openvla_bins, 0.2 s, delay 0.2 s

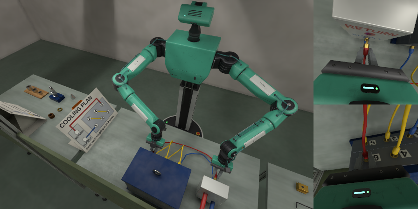R -21 313 1051, -14 87 48, 91 31 -29, 15. L 355 426 956, -18 89 43, -90 -32 29, 16. Base. Camera 1138, -2 -67 -74

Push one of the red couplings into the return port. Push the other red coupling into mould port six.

129 127 129 128 128 128 0 128 128 128 128 128 128 1 128 128 128
